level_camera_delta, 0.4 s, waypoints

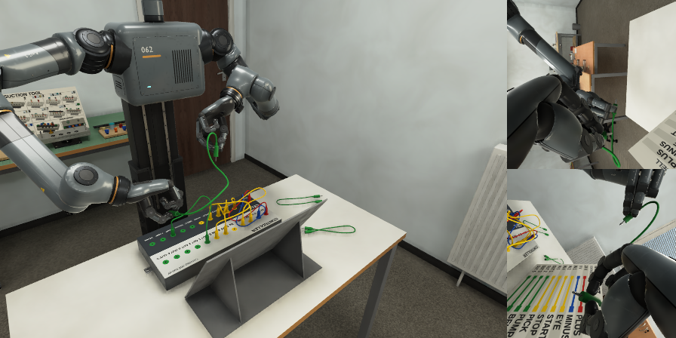R -183 450 610, 52 85 -1, 64 -38 66, 0, tips 18 34 108, 25 56 109, 6 45 65, -13 42 58. L -97 327 749, 18 68 -71, 97 0 24, 1, tips 18 -36 124, 24 -50 124, 6 -57 125, -13 -42 58. Base. Camera 763, 1 46 89, 100 -2 0

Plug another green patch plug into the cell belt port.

R527548523472489493500t501503499i500497498m500500500r500500500 L497470501503500499499t500493498i500502499m500505498r500500500 B500500500
